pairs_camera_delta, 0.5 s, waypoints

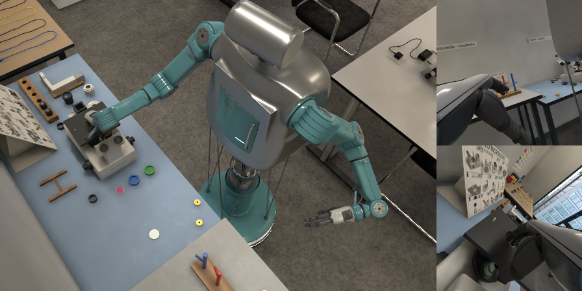R -499 -64 1568, -8 49 87, -62 -70 34, 67, tips 15 6 124, 21 88 126, 4 87 126. L 360 269 1428, -76 22 61, 60 -13 79, 96, tips 15 12 123, 21 -106 124, 4 -106 125. Base. Camera 1471, 6 -54 -84

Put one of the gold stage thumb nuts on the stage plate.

R: position x=-8 y=-65 z=-28 rotation rx=+0.4 ry=-5.3 rz=-8.9 grip=-1 thumb thumb_x=+0 thumb_y=+0 thumb_z=+0 index index_x=+0 index_y=+0 index_z=+0 middle middle_x=+0 middle_y=+0 middle_z=+0 | L: rotation rx=+0.0 ry=+0.5 rz=-0.6 | base forward=+0 left=+0 turn_left=+0.0
